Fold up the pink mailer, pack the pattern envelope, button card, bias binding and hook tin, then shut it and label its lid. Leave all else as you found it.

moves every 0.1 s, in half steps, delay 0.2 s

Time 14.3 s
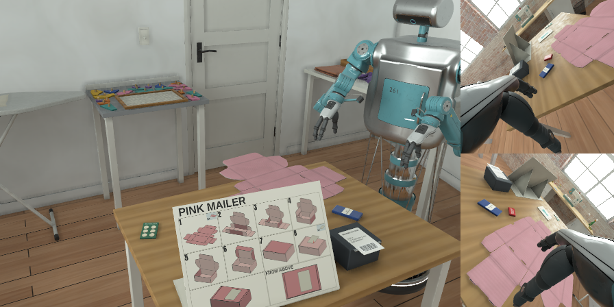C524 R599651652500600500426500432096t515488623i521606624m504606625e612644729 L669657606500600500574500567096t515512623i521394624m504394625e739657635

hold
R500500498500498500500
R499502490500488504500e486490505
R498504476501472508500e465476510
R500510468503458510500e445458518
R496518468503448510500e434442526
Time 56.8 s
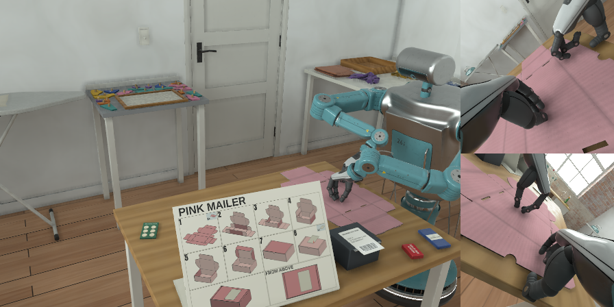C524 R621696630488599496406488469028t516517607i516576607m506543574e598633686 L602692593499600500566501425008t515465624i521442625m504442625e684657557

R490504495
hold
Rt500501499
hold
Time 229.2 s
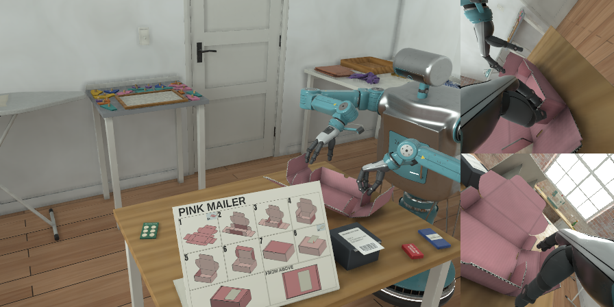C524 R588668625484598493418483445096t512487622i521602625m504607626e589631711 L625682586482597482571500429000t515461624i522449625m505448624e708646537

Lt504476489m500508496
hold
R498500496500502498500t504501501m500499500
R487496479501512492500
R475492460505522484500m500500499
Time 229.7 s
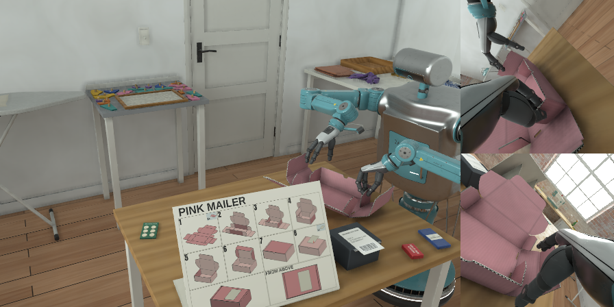C524 R588668625484598493418483445096t512487622i521602625m504607626e589631711 L624682585485598485571500430000t516461624i522449625m505448624e707646537

R471490448507526480500t501500500
R469492448507528480500
R467492448507528482500
R464496446505526482500e519486429
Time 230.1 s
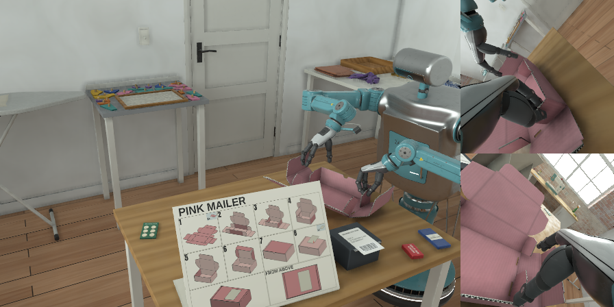C524 R583666617496600498409495458096t516488623i521602625m504607625e590629702 L624682585485598485571500430000t516461624i522449625m505448624e707646537

R467510454503518488500e518492443
R470520466502512494500
R481518481
R492508495
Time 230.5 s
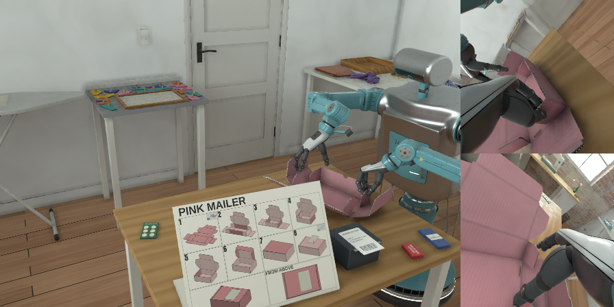C524 R577667607508600502404508473096t516488623i521602625m504607625e594627687 L624682585485598485571500430000t516461624i522449625m505448624e707646538

hold
hold
hold
hold
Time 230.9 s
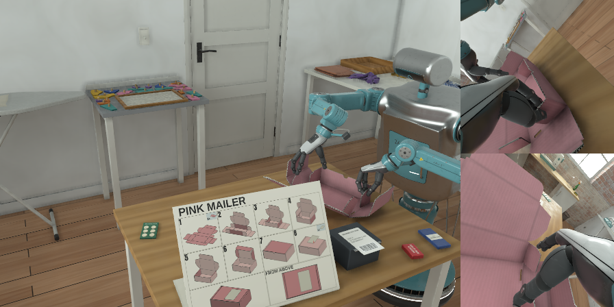C524 R575668606508600501404508475096t516488623i521602625m504607625e595628684 L624682585485598485571500430000t516461624i522449625m505448624e707646538

R500498500
R502498498
R502498498
hold
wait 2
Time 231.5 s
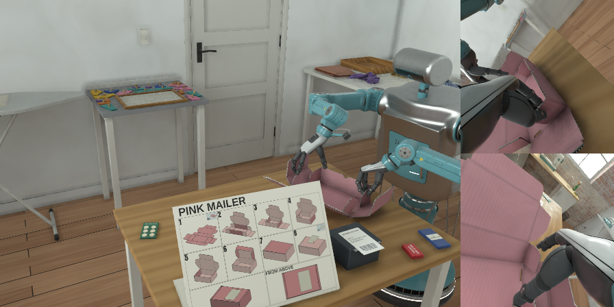C524 R575668605508600501404508475096t515488623i521602625m504607625e595628684 L624682585485598485571500430000t516461624i522449625m505448624e707646538

hold
hold
hold
Lt505476489i497517491
hold
hold
L500504500
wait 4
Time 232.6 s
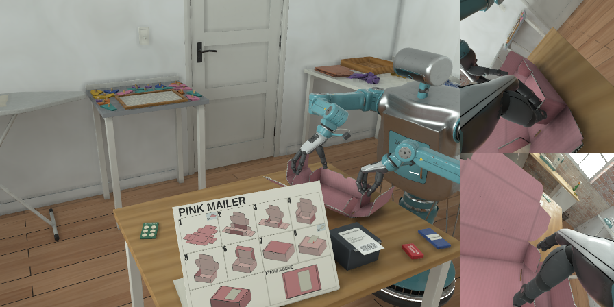C524 R575668605508600501404508475096t515488623i521602625m504607625e595628684 L624682585485598485571500429000t516461624i520449625m505448624e708646538

hold
hold
hold
hold
hold
hold
hold
hold
hold
hold
hold
hold
hold
hold
hold
Li499516492
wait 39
R500508500
R502516498
R504516500
R504512502
R507508508
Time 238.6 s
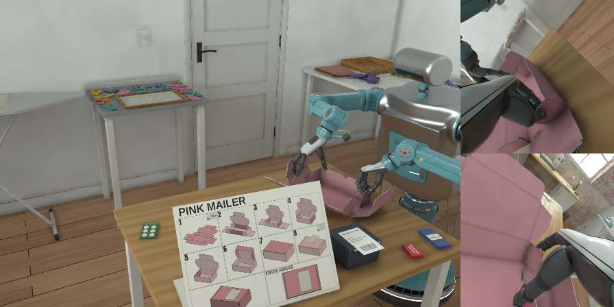C524 R576670605508600501404508475096t515488623i521602625m504607625e595629684 L624682585485598485571500429000t516461624i520449625m505448624e707646538

R511504511
R515502515
R521504517m500498501
R523506521
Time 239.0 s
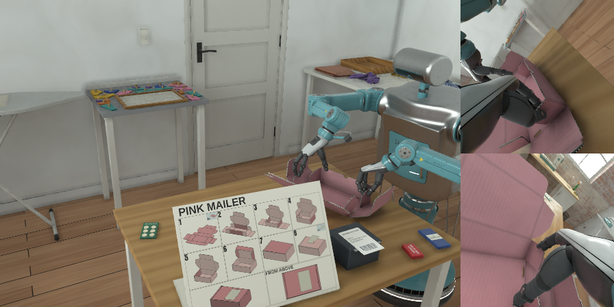C524 R577671607507600501403507475096t515488623i521602625m504608625e594630686 L624682585485598485571500429000t516461624i520449625m505448624e707646538

R525508520m500496501
R525512520 Lt504476489i499515493m500508496
R525516518m500495501
R525518518 Li498514493
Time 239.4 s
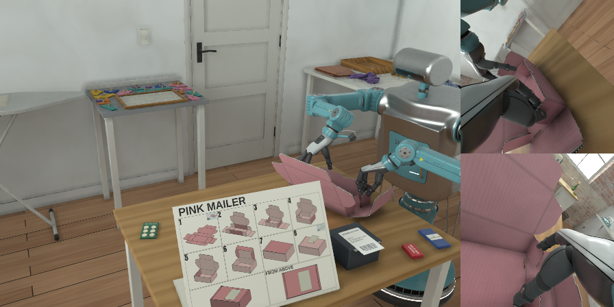C524 R582671611506600501403506475096t516488623i521602625m504608625e593631689 L624682585485598485571500429000t516461624i520449625m505448624e708646538

R523520517e497504510 Li494510496
R519518513m500498501
R513516509
R509514507m500500501 Li496514493m500509495
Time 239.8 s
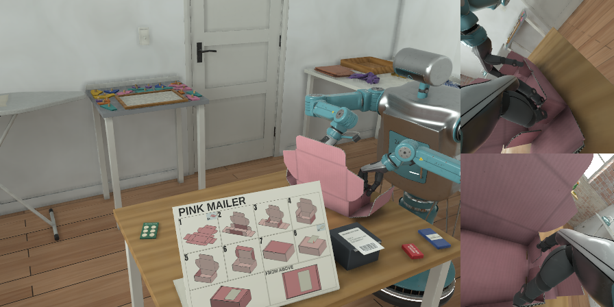C524 R587674615506600501403506475096t516488623i521602625m504604625e592632692 L624682585485598485571500430000t517461624i525449625m505448624e707646538

R506512506
Rm500502501
Rm500502500
Rm500503500
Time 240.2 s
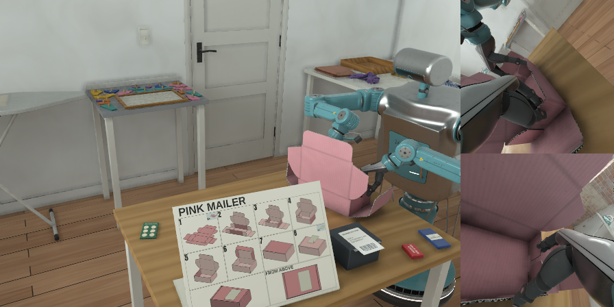C524 R589676616506600501403506475096t516488623i521602625m504604626e592633693 L624682585485598485571500430000t516461624i523449625m505448624e707646538

Rm501503500
Rm501503500
hold
Rm501504499
hold
Rm501504499
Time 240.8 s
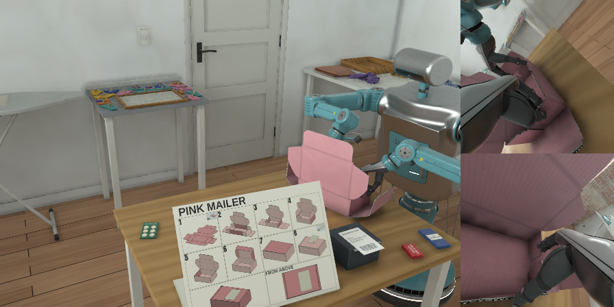C524 R589676616507600501403507475096t516488623i521602625m504604626e592633693 L624682585485598485571500430000t516461624i523449625m505448624e707646538

Rm501504499
Lt505476489
Rm501504500
hold
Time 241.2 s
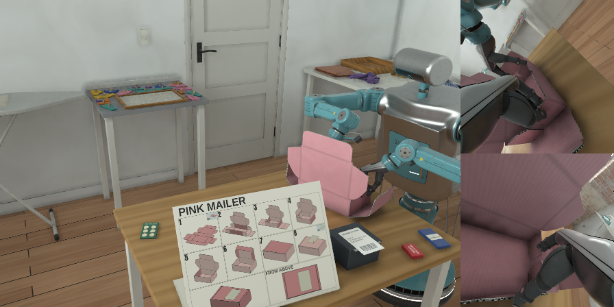C524 R589676616506600501403506475096t516488623i521602625m504606625e592633693 L624682585485598485571500430000t516461624i523449625m505448624e707646538

hold
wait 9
Lt506476489i496515493
hold
hold
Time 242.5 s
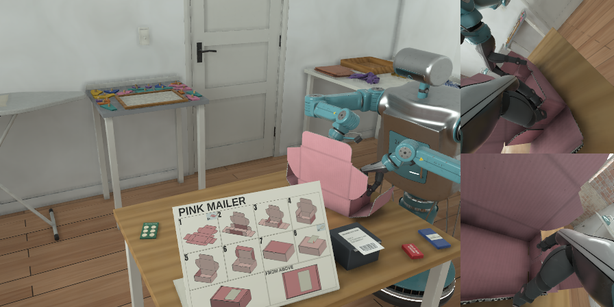C524 R589675616506600501403506475096t516488623i521602625m504607625e592633693 L625682585485598485571500430000t516461624i523449625m505448624e707646538

hold
hold
Rm502503501
hold
hold
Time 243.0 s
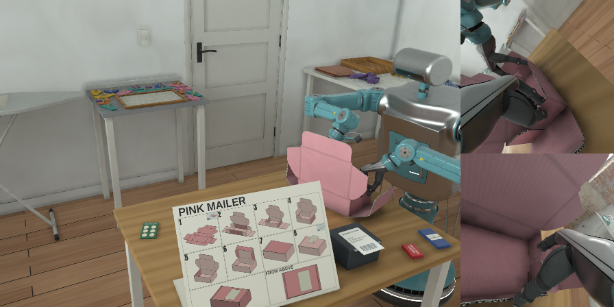C524 R589675616506600501403506475096t516488623i521602625m504607625e592633693 L624682585485598485571500430000t518461624i527450625m505448624e707646538

Rm501503500
hold
Rm501504499
hold
Li492515492
Rm500504499
hold
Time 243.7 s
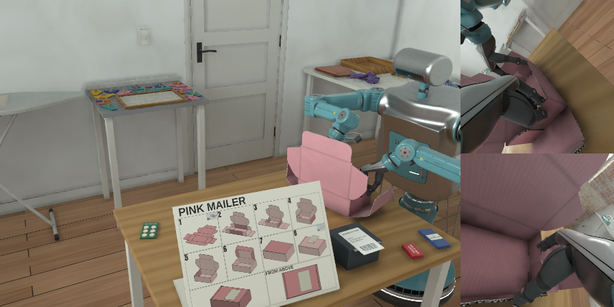C524 R589675616506600501403506475096t516488623i521602625m505606625e592633693 L624682585484598485571500430000t518461624i527450625m505448624e707646538

hold
hold
hold
Rm501502500
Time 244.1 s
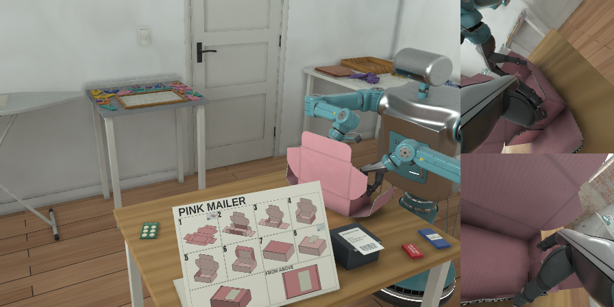C524 R589675616506600501403506475096t516488623i521603625m504607625e592633693 L625682585485598485571500430000t517461624i523449625m505448624e707646537

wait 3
Rm501502501
hold
hold
Rm501502500
hold
Lt506476489i496517492
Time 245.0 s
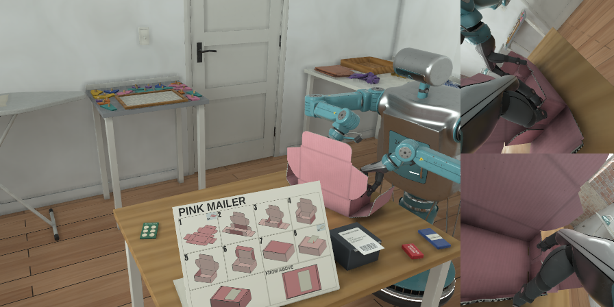C524 R589675616506600501403506475096t516488623i521603625m504606626e592633693 L625682585485598485571500430000t517461624i523449625m505448624e707646538

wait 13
Rm501503499
hold
hold
hold
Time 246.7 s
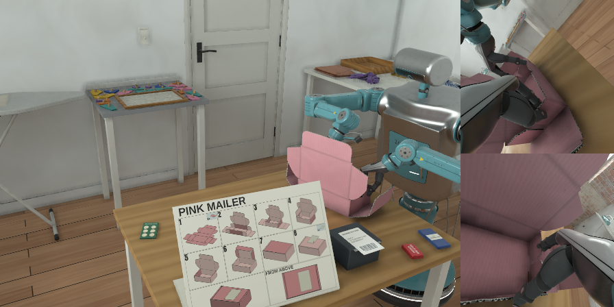C524 R589675616506600501403506475096t516488623i521603625m504606625e592633693 L625682585485598485571500429000t517461624i520449625m505448624e707646538

hold
Rm501502501
hold
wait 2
Lt505476489i499516492
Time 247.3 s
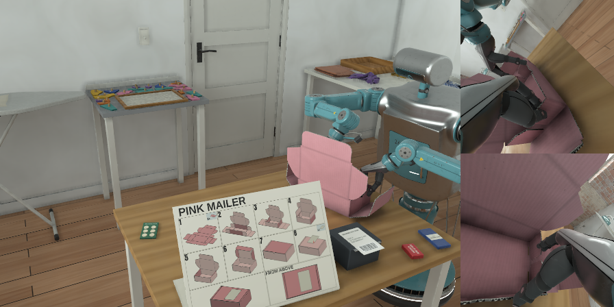C524 R589675616506600501403506475096t516488623i521603625m504606625e592633693 L625682585485598485571500429000t517461624i520449625m505448624e707646538

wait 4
Rm500503500
hold
hold
hold
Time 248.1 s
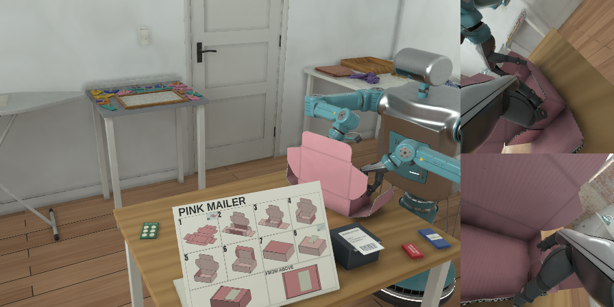C524 R589675616506600501403506475096t516488623i521603625m504606625e592633693 L624682585485598485571500430000t517461624i523449625m505448624e707646538

hold
hold
hold
hold
Rm501503499
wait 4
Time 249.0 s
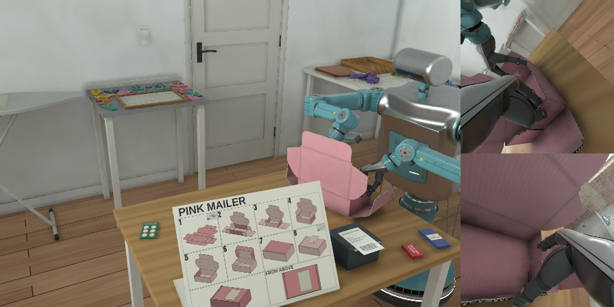C524 R589675616506600501403506475096t516488623i521603625m504607625e592633693 L624682585485598485571500430000t517461624i523449625m505448624e707646538

hold
Rm501502501
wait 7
Rm502503500
hold
hold
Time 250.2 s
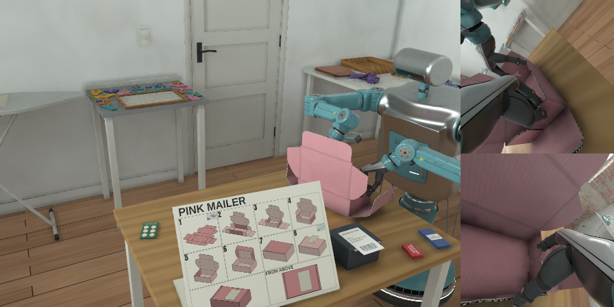C524 R589675616506600501403506475096t516488623i521603625m504606625e592633693 L624682585485598485571500430000t517461624i523449625m505448624e707646538

hold
hold
Rm501503500
hold
Rm500503499
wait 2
Rm500503500
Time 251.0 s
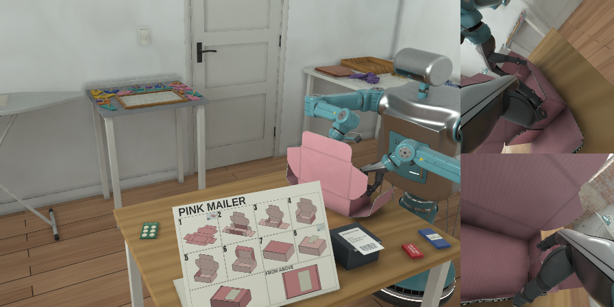C524 R589675616506600501403506475096t516488623i521603625m505606625e592633693 L624682585485598485571500430000t517461624i523449625m505448624e707646538

hold
hold
hold
hold
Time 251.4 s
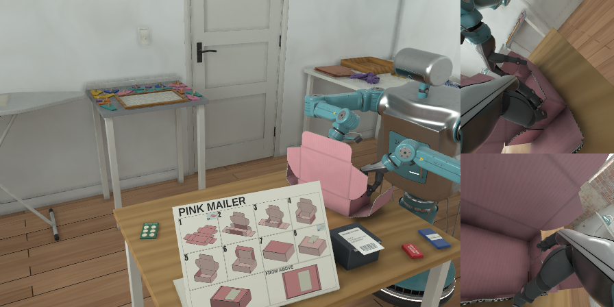C524 R589675616506600501403506475096t516488623i521603625m504607625e592633693 L624682585485598485571500430000t517461624i523449625m505448624e707646538

hold
Rm501502501
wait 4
R500510498500502500500
R502514496500504502500
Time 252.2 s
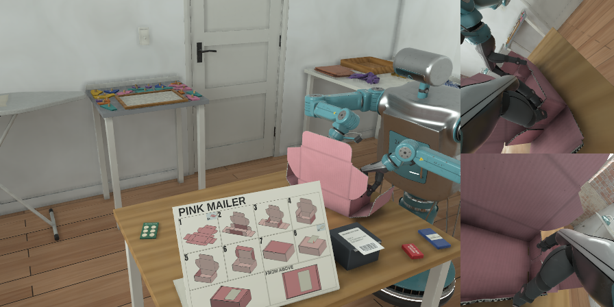C524 R589675616506600501403506475096t516488623i521603625m504606626e592633693 L624682585485598485571500430000t517461624i523449625m505448624e707646538

R502514496500504500500
Rm501503499
hold
hold
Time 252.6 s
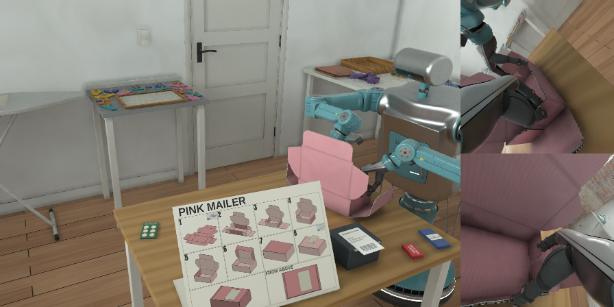C524 R589676616504600500403504478096t515488623i521603625m504605626e592633692 L625682585485598485571500430000t517461624i523449625m505448624e707646538

Rm502504500
hold
R500510500
R500514500500500500500m501505500
R498516498
